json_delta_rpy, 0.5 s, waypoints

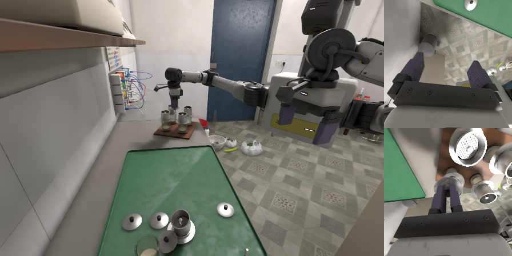R 258 -610 1002, 0 0 -100, -60 -80 0, 12. L 475 71 1152, 0 0 -100, -52 -86 0, 94. Base. Camera 940 123 1329, -68 -59 -43, -66 75 2

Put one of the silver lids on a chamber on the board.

{"right": {"position": {"x": -85.3, "y": -111.4, "z": 7.5}, "rotation": {"roll": -0.4, "pitch": 0.0, "yaw": -1.8}, "grip": 0.07}, "left": {"position": {"x": -0.2, "y": 0.0, "z": 0.0}}, "base": {"forward": 0.2, "left": -0.1, "turn_left": 0.0}}
